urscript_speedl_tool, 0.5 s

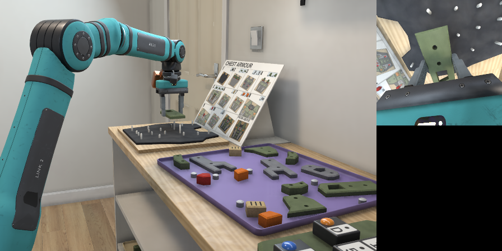R -60 253 1432, 0 100 -1, -94 0 -35, 56. Base. Camera 333, 0 21 98, 100 0 0

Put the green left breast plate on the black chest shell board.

speedl(in_tool([0.001, 0.002, 0.002, 0.00, 0.00, 0.00]), a=5)
rq_move(149)
set_base([0.000, 0.000, 0.000])
